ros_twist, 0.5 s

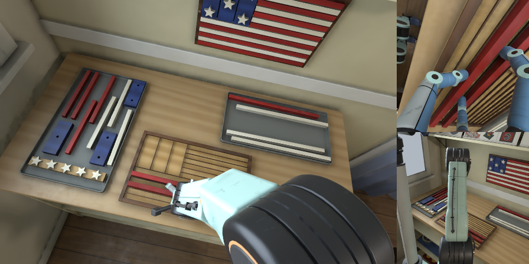R 342 239 865, 17 1 -99, 98 -6 17, 82, tips 0 2 141, 63 36 147, -64 34 146. Base. Camera 194 257 1647, 47 -3 -88, 13 -99 10

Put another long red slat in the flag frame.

twist: {linear: {x: -0.002, y: -0.004, z: 0.033}, angular: {x: -0.01, y: 0.01, z: 0.00}}
gripper: {position: 0.081}
thumb: {thumb_x: 0.000, thumb_y: 0.000, thumb_z: 0.001}
index: {index_x: 0.000, index_y: 0.000, index_z: 0.000}
middle: {middle_x: 0.000, middle_y: 0.000, middle_z: 0.000}
cmd_vel: {linear: {x: 0.000, y: 0.000}, angular: {z: 0.000}}
